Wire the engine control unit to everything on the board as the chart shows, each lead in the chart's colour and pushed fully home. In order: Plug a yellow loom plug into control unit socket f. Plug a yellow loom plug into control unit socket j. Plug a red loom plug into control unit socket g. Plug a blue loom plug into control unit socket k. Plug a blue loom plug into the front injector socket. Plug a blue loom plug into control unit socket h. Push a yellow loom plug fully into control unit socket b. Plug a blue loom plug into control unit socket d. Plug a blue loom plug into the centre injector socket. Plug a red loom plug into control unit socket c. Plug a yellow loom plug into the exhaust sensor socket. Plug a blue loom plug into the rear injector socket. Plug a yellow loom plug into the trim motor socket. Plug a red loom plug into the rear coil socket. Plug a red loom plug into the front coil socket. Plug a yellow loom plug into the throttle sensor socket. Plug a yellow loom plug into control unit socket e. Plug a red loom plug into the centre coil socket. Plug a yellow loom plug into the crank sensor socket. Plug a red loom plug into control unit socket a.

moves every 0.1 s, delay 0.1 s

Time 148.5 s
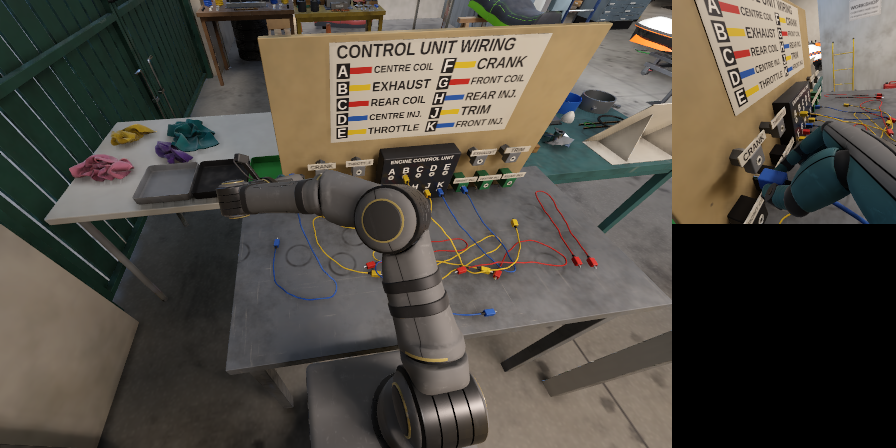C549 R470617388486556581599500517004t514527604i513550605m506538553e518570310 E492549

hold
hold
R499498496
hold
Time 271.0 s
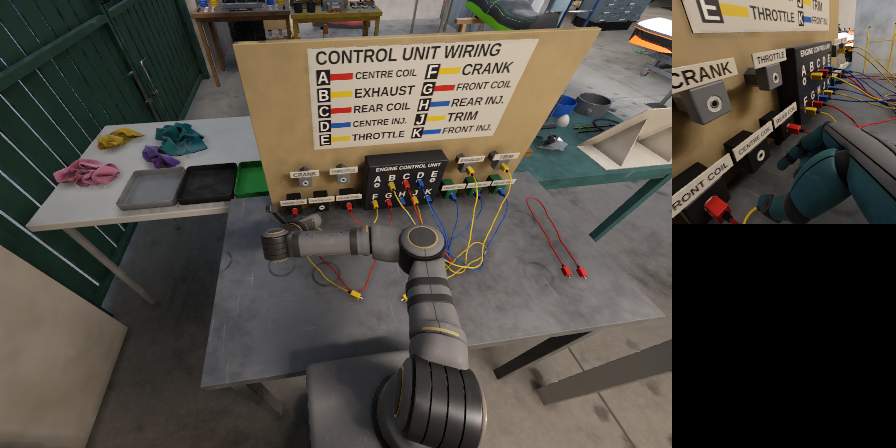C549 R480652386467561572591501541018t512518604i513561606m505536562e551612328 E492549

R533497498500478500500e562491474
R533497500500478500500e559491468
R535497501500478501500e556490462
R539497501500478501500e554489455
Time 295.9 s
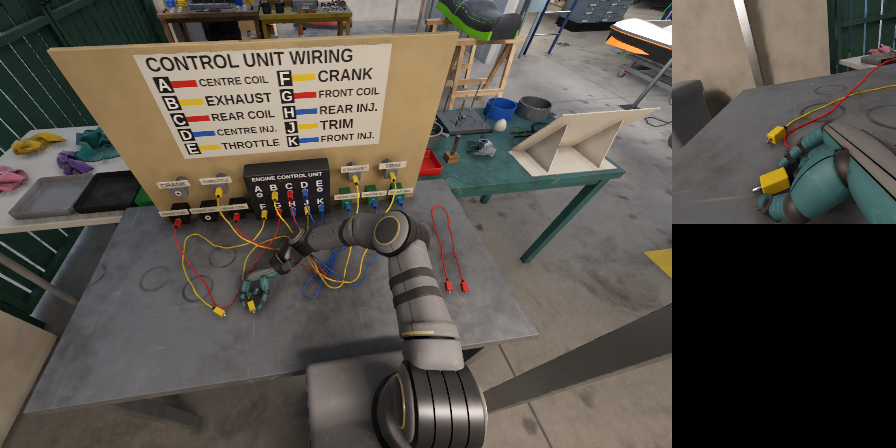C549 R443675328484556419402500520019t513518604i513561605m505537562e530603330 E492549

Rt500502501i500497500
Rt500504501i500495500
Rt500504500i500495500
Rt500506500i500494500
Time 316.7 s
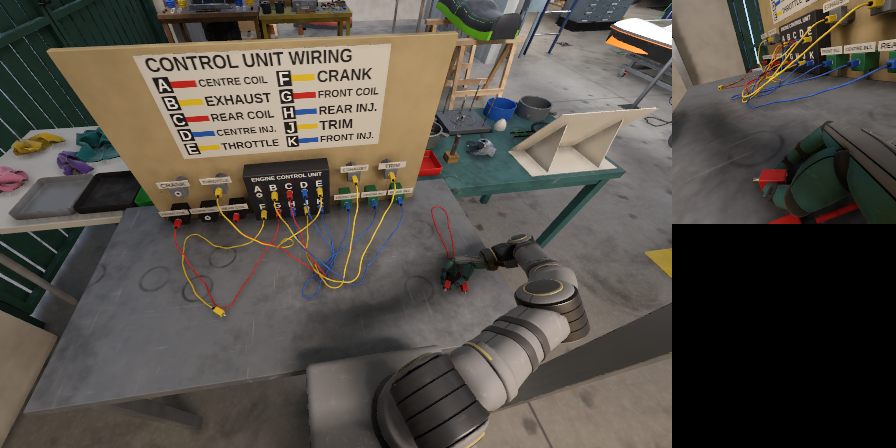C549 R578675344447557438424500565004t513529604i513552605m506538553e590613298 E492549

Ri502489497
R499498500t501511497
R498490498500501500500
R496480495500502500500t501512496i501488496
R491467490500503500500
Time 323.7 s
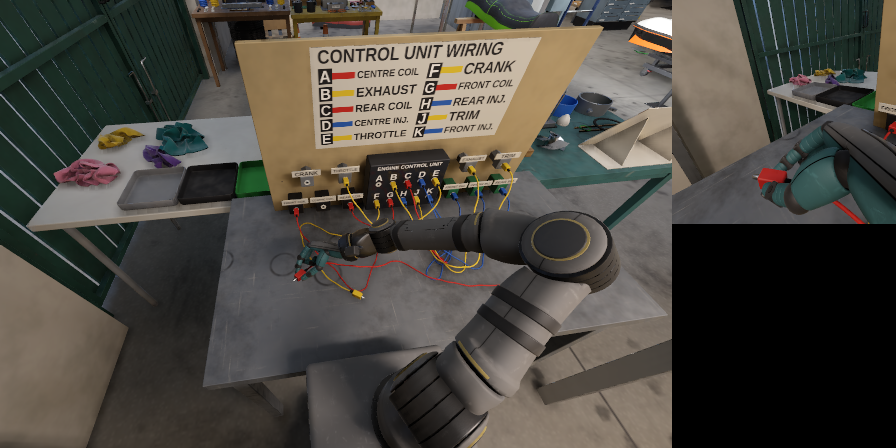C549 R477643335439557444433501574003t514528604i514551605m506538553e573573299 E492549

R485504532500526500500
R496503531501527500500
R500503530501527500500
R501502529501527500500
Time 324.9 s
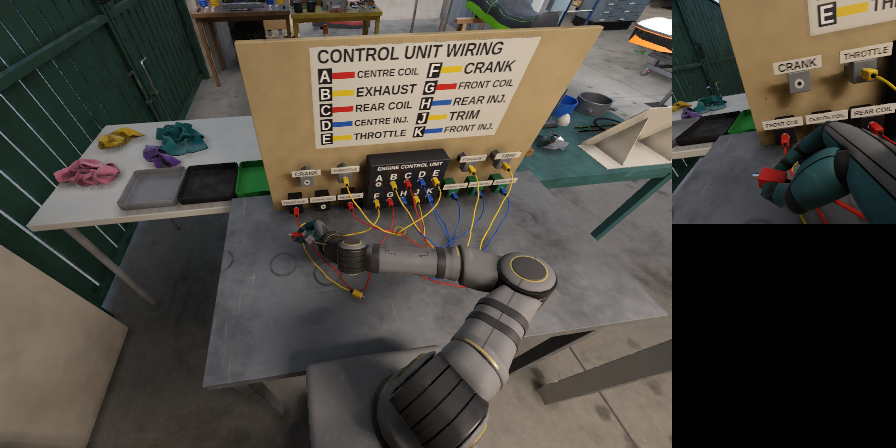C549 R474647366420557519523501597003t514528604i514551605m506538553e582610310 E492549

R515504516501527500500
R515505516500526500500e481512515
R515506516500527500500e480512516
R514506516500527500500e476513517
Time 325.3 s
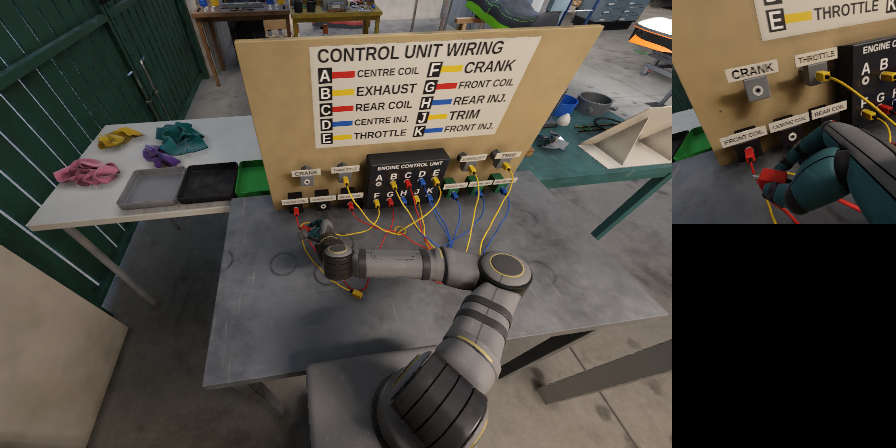C549 R479649373430557544554501584003t513529604i514551605m506538553e577617315 E492549

R513506516500527500500
R512505516500526500500
R511505516501526500500
R511505516501526499500
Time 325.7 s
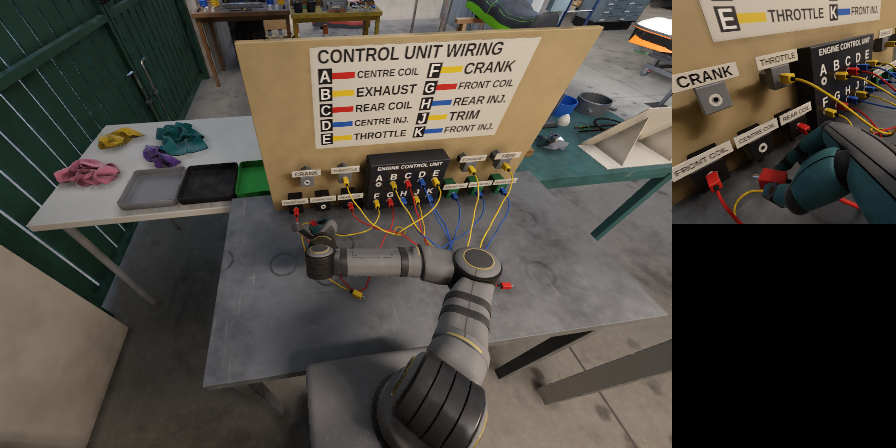C549 R485651380451557566581501559003t513529604i514551605m506538553e565621322 E492549

R510505516500527499500
R510506518500527499500t503515495e464501514
R508508521500525500500e465499512
R506514528500521500500
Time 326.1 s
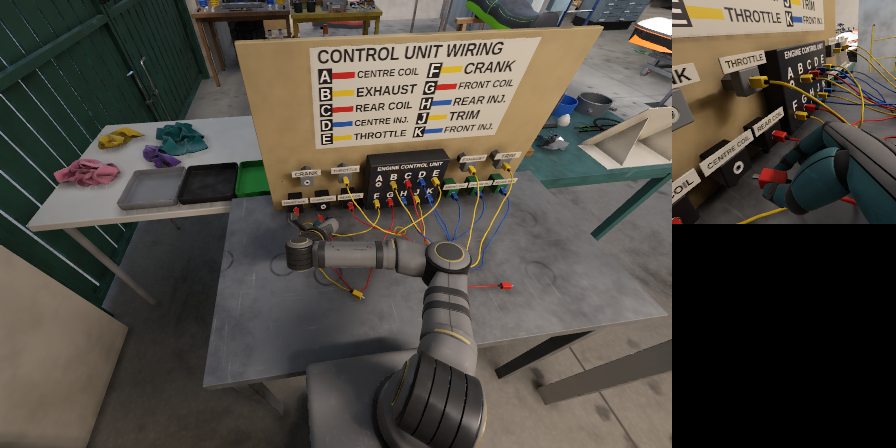C549 R489654387475557579595500530003t513529604i514551605m506538553e553622327 E492549

R503520533500517500500
R500521530500510500500
R499517523
R499509513500501500500
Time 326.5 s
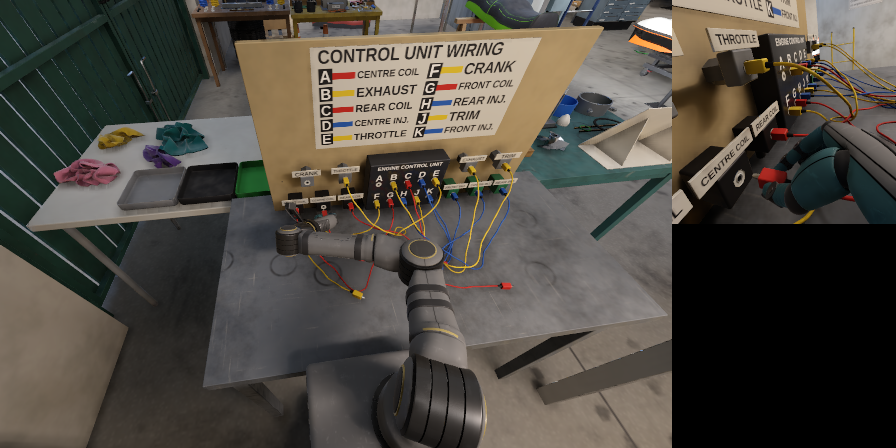C549 R490660397488557581599500514003t514529604i514551605m506538553e544624328 E492549

hold
hold
R501500500
hold
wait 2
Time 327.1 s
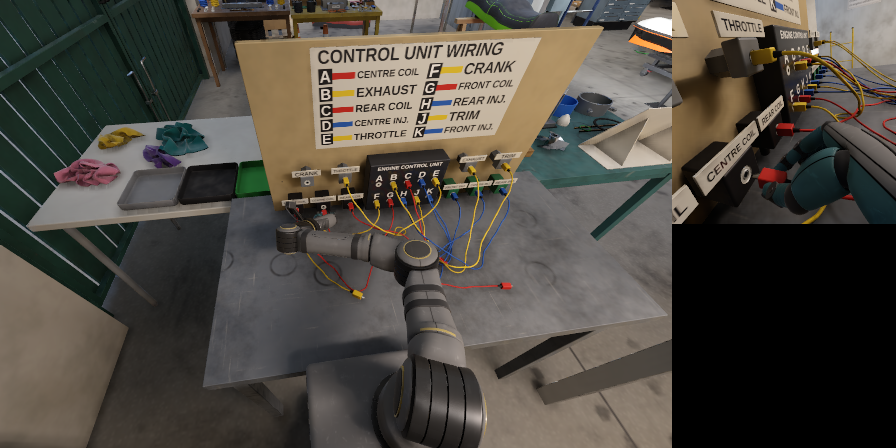C549 R490662399488557581599500514003t514529604i514551605m506538553e542625329 E492549

R500498503494501499500
R500498507489501499500
R500498508489501499500
R500499508
R500499506
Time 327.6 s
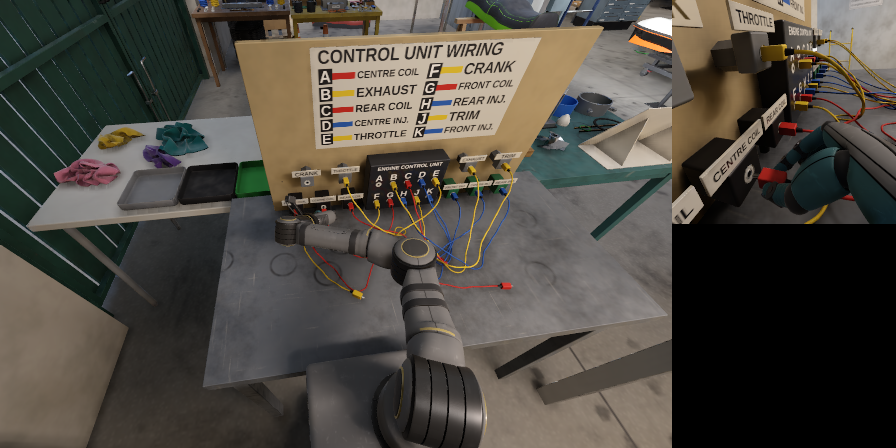C549 R490662401490565576599500513003t514529604i514551605m506538553e540624329 E492549

R500499505
R500499504
hold
hold
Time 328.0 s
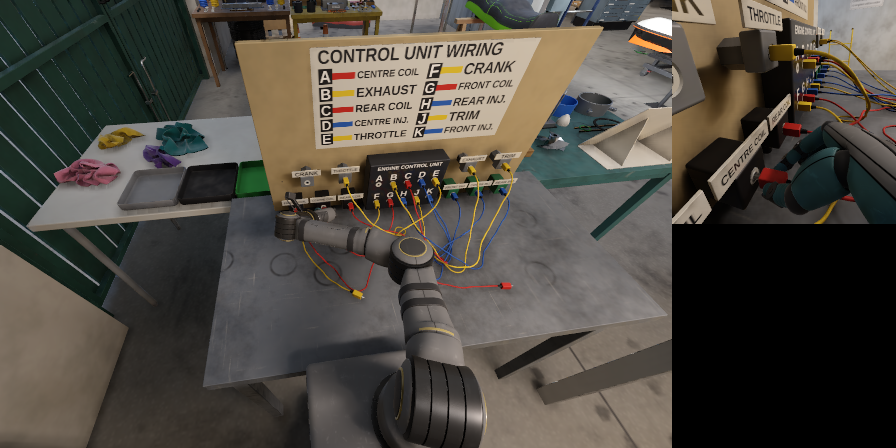C549 R490662403490566575599500513003t513529604i514551605m506538553e539623330 E492549

hold
R499499503t504521491i503481492
R497499505t504523490i503480491
R497499507i504479491
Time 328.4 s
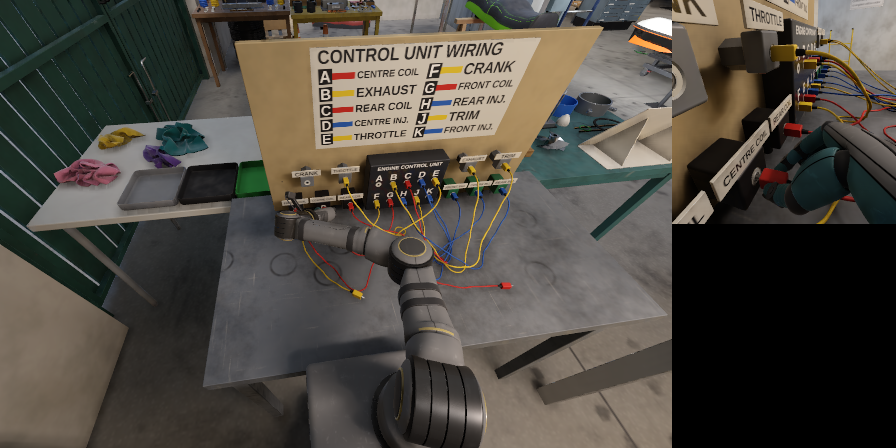C549 R489662403490566574599500513003t513529604i513551605m506538553e538623330 E492549

R497500508
R498500509
R498501509
R499501508
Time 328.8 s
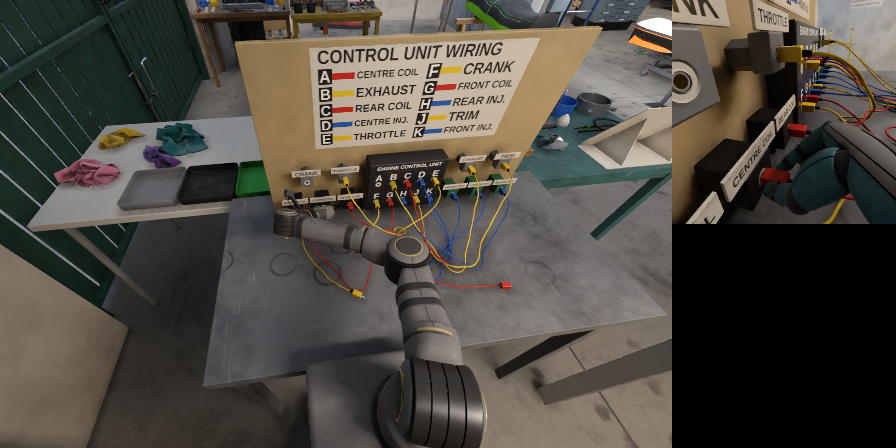C549 R489661405491566574599500512002t512530604i513552605m506538553e536623330 E492549

R499500507
hold
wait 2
R500501502
R501501498t505516494i503483493
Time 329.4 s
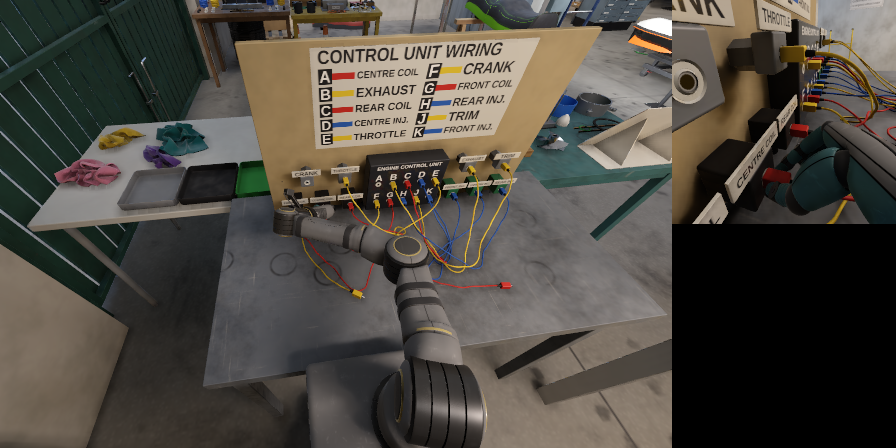C549 R489661405491566574599500512002t511530603i513552605m506538553e536623330 E492549

R501501497t502506498i501494498
Rt499500500i500501500
Rt498499500
Rt499499500i500502500
Rt499498500i500502500
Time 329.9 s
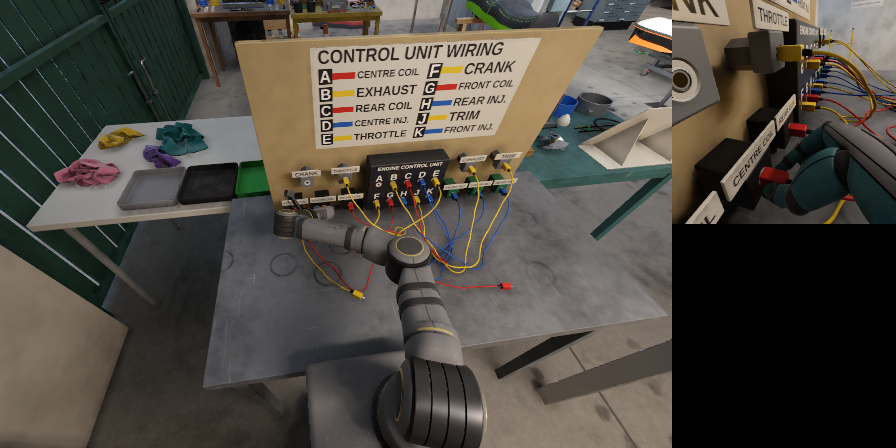C549 R489662404490566575599500513005t512528604i513554605m506538553e537623329 E492549

Rt499493500i500506500m500500501
Rt500490500i500508500m500499505
Ri500505500m500498506
Rt501495500m500499506
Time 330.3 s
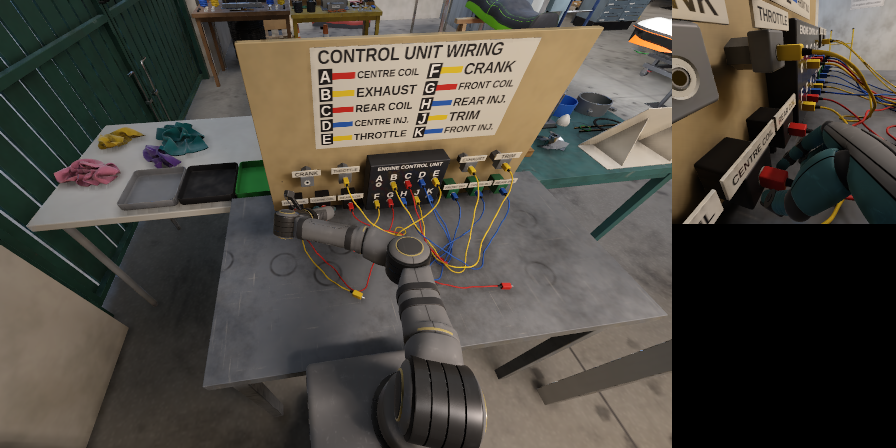C549 R489662404490566575599500513015t512521604i513560605m506537555e537623329 E492549

Rm500500505
hold
hold
hold
Rm499500501e499495501
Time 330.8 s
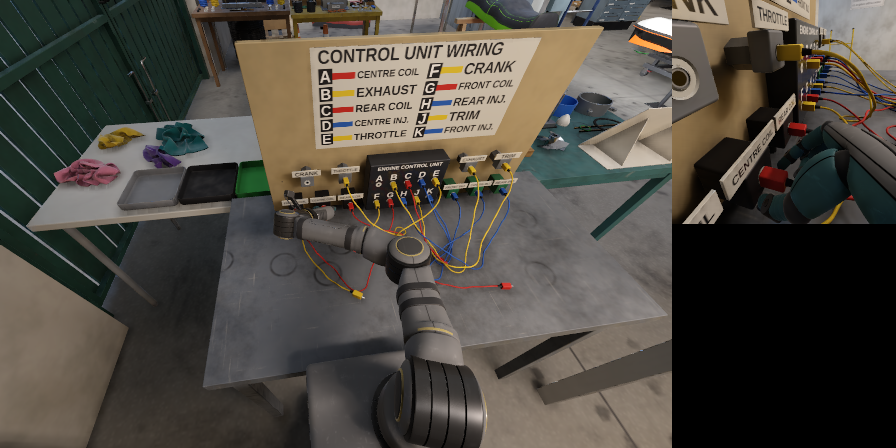C549 R489662404490566575599500513018t512518604i513561605m506537561e537623329 E492549

Re496480503
Re493464504
Re489456502
R501499500e486456499
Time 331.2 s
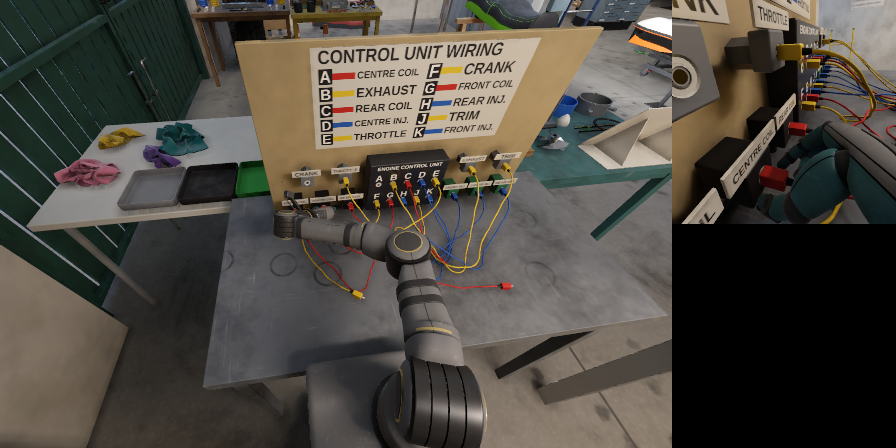C549 R489661404490566575599500513019t512518604i513561605m505537562e535612330 E492549

Re481457496
Re478459493
Re475464491
R501499500e472466488
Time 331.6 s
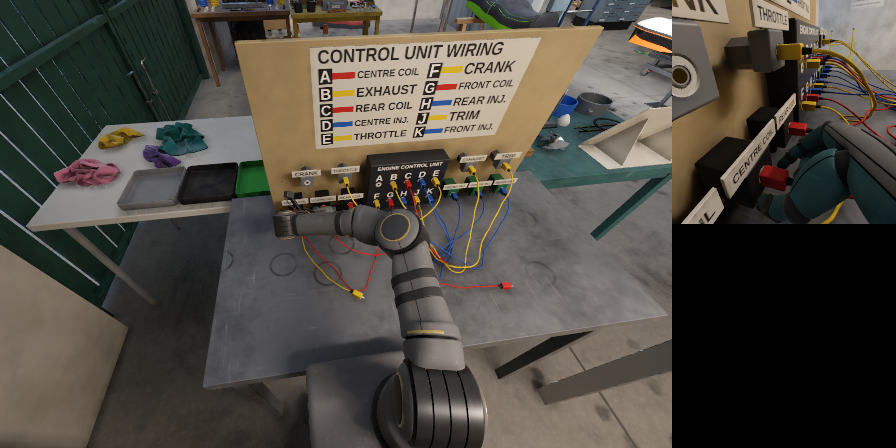C549 R489662404490565575599500513019t512518604i513561605m505537562e530601329 E492549

Re471470486
Re470475485
Re469479483
Re472483483
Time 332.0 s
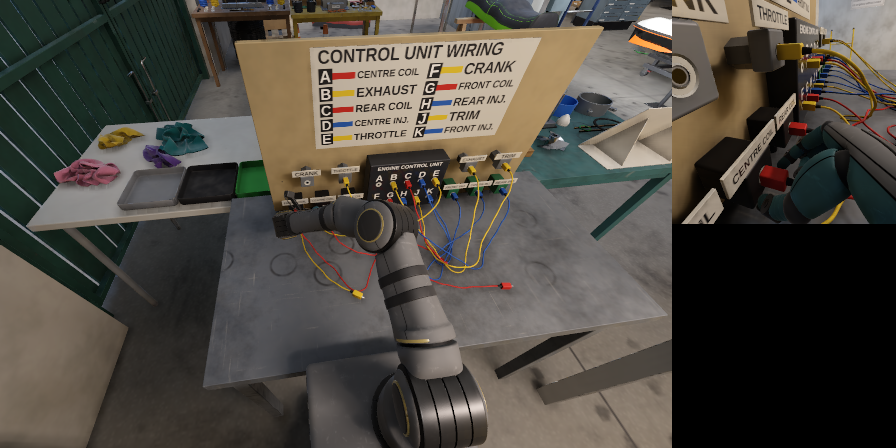C549 R489662404490566575599500513019t512518604i513561605m505537562e519589324 E492549

R501498500
hold
hold
hold
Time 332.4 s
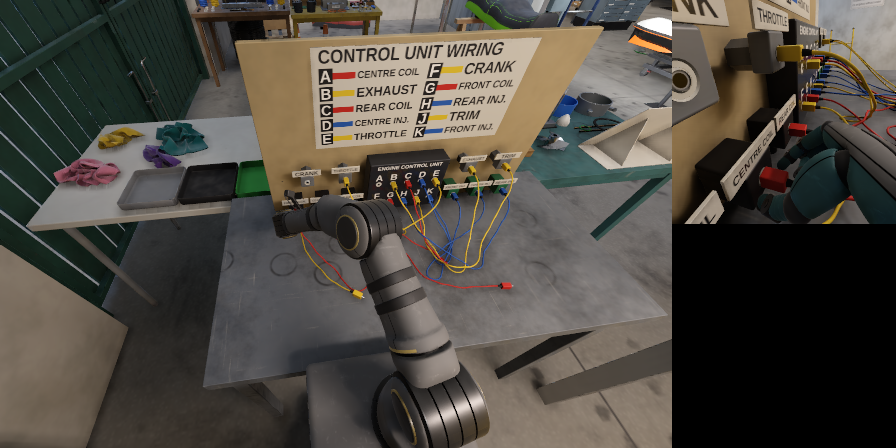C549 R489661404490566575599501513019t512518604i513561605m505537562e512585320 E492549

hold
R502492492501500500500
R503483484
R505469473
R506460466501500500500
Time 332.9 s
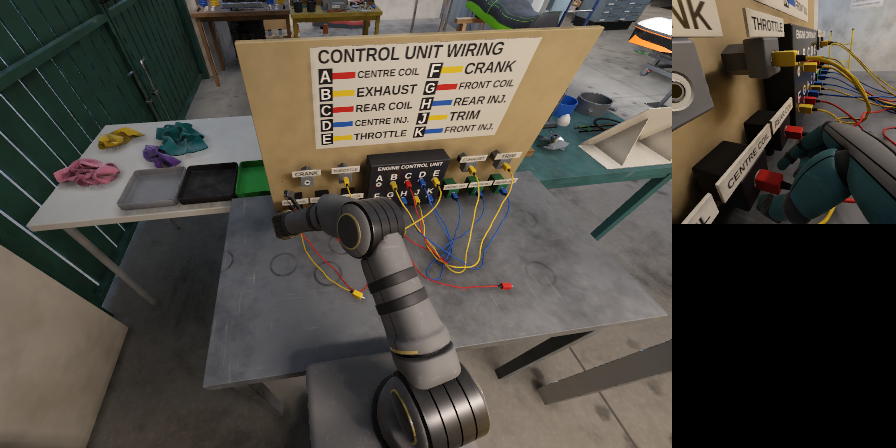C549 R489659401490565575599500513019t512518604i513561605m505537562e513582319 E492549

R507453463502501500500
R506452463502503500500
R505458462501510500500
R504467460501518500500
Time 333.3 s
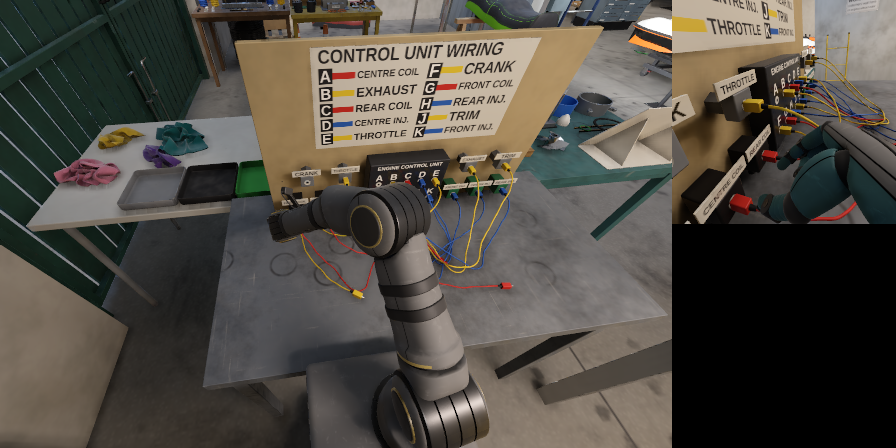C549 R491643389490563577599500512019t512518604i513561605m505537562e517567309 E492549

R503483460501526500500
R502497463501531499500
R501507466501533499500
R501512467501534499500
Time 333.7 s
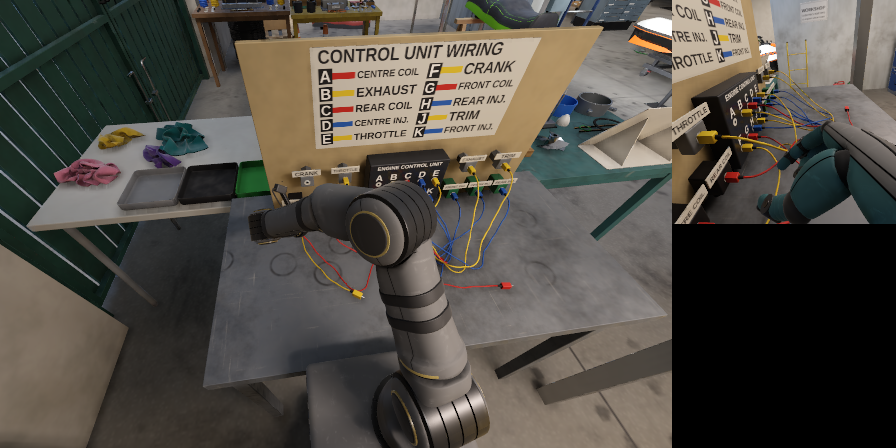C549 R493635374512562578599501485019t512518604i513561605m505537562e515564305 E492549

R502515467501534499500
R503517467501534499500
R503519468501534499500
R503520468501534499500
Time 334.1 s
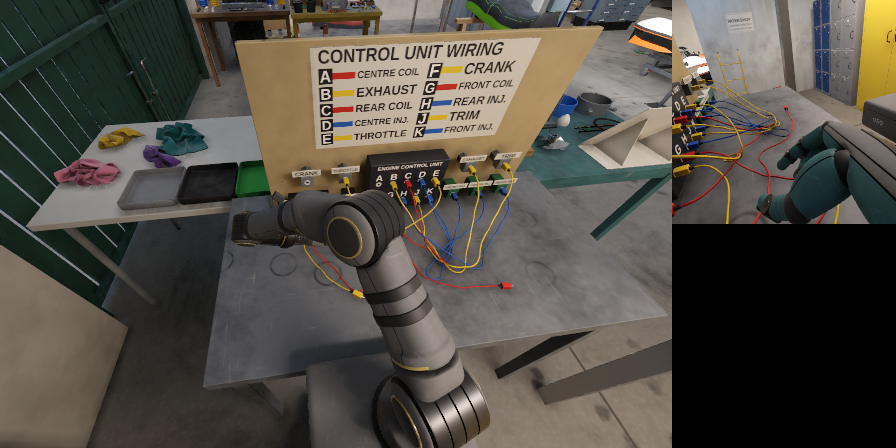C549 R495640362543561567584501445019t512518604i513561605m505537562e508572309 E492549

R503521469500533499500
R503522469500533499500
R503523469500533499500
R504523470500533499500
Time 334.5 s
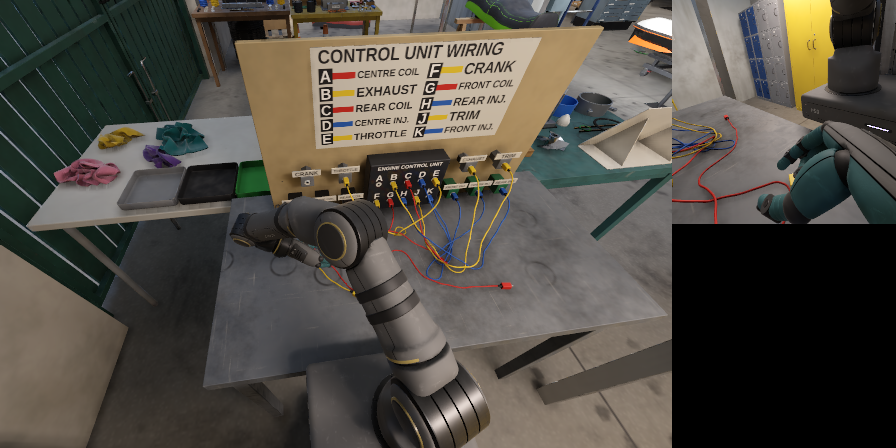C549 R496648349567559544554500416019t512518604i513561605m505537562e505580314 E492549

R506526473500531499500
R508529477500527498500
R509529485500518498500
R508525493500509499500
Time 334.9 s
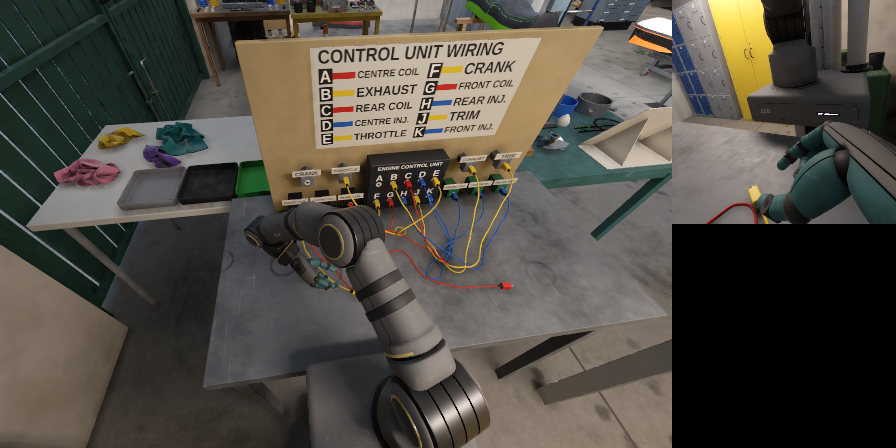C549 R498657338580558515518500402019t512518604i513561605m505537562e505587318 E492549

R505516498
hold
hold
hold
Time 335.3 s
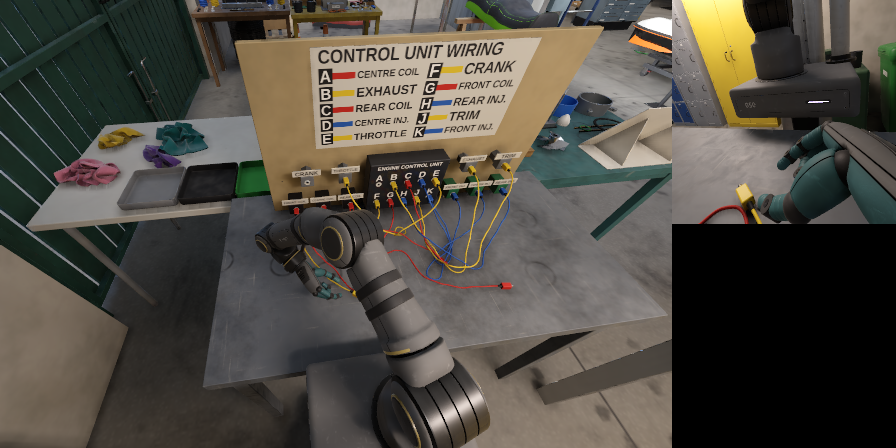C549 R500664336582557509511500401019t512518604i513561605m505537562e506591320 E492549

R510505501500502500500t501502500i500498500
R520511501500504500500t500504500i500496500
R529518502500505500500t500501500i500499500
R531521502500505500500t500504499i500495499
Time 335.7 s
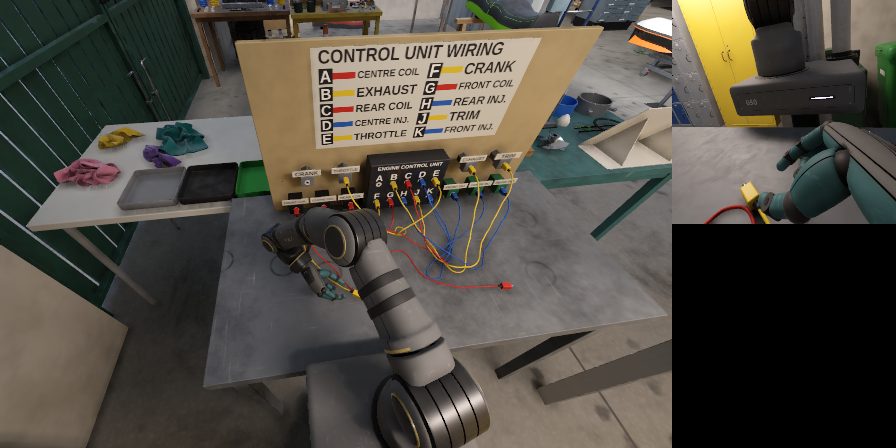C549 R505667336582556506507500400015t513520604i513559605m505537562e507591321 E492549

R526521502t500499500i500501500
R518517501i500501500
R509510500500501501500t500498501
R504504500
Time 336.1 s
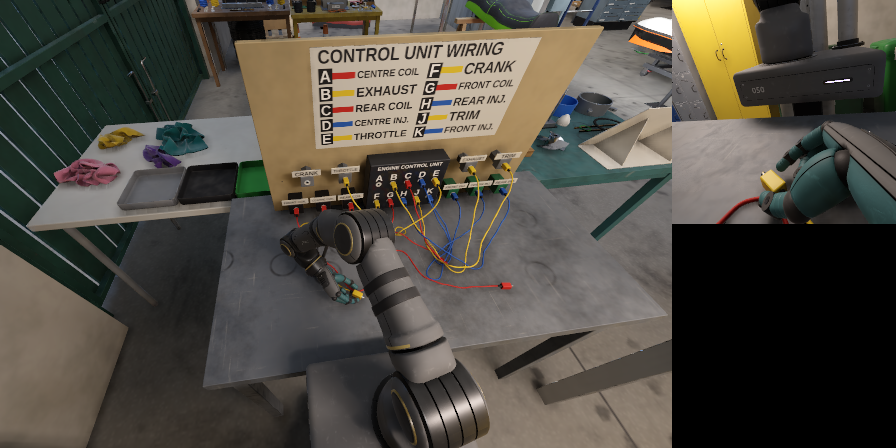C549 R513674336582556503504500400016t513520604i513559605m505537562e512594323 E492549

hold
Rt500503500i499498500
Rt500506500i499496500
Ri500496500
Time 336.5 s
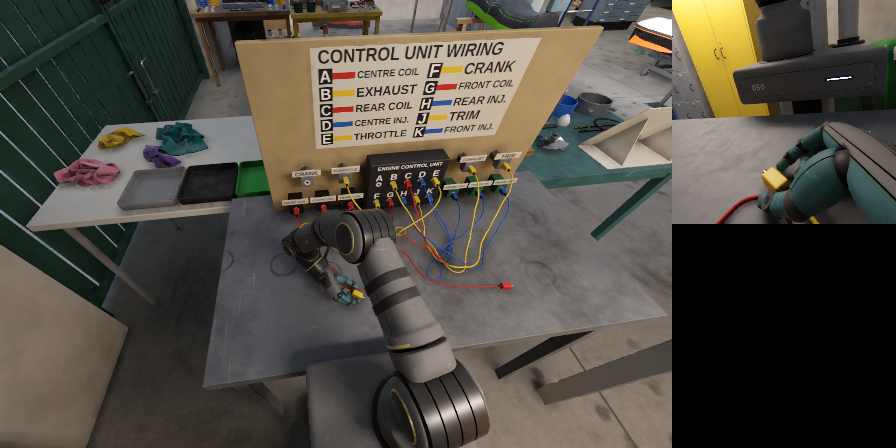C549 R513674336582557503503500400015t513521605i513559605m505537562e512594324 E492549

Rt500505500i500495500
Rt500505500i500495500
Rt500505500i500495500
Rt500505500
